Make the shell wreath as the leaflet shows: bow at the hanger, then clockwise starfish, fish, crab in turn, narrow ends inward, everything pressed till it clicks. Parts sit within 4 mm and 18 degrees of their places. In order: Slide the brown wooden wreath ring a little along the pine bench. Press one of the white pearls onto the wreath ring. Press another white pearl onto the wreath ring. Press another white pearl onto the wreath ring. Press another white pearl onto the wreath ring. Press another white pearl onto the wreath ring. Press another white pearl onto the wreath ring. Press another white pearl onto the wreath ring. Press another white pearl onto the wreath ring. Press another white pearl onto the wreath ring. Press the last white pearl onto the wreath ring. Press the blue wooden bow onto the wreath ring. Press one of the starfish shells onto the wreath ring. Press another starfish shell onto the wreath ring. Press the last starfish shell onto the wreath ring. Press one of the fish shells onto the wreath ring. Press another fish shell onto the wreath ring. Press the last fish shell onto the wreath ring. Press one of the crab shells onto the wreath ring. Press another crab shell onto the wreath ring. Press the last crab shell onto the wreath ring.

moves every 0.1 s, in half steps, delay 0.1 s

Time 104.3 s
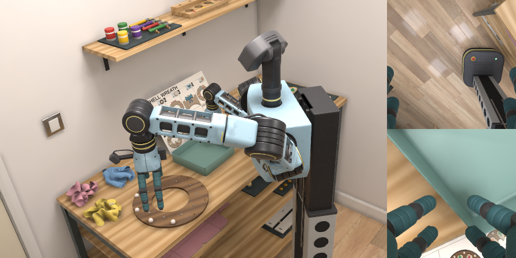C532 R506784707499599512401501484030t519477631i519523631m481523631r481477631e562755654 L457681473496600500494500600112t519566631i519434631m481434631r481566631e531645467

R628502560501530498500
R632502553501530498500
R636502551501530498500
R639504546501530498500
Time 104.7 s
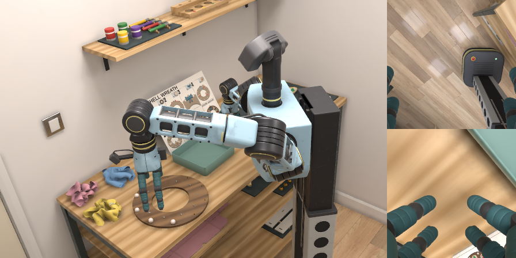C532 R525784716501599512400501499030t519477631i519523631m481523631r481477631e568753652 L457681473496600500494500600112t519566631i519434631m481434631r481566631e531645467

R642504543501530498500
R643504539501530498500
R644502534500530497500
R643502529501530498500e527484491
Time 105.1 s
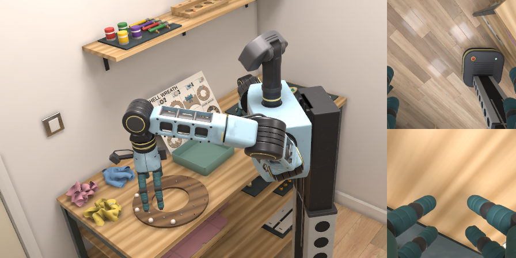C532 R551785724503599512402501518030t519477631i519523631m481523631r481477631e576750650 L457681473496600500494500600112t519566631i519434631m481434631r481566631e531645467

R643502526501530498500
R642502523501530498500
R639502523501530498500
R636502518501530498500
